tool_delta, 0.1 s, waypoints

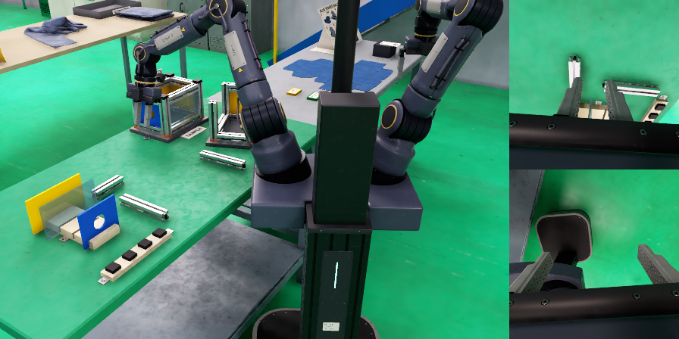R 531 537 1595, 0 100 0, 100 0 -4, 110. L -372 679 1544, -13 96 -23, 86 0 -51, 30. Base. Camera 888, 0 49 87, 100 0 0

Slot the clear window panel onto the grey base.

R501500500500500500500 L427501530500500499500 B500500500
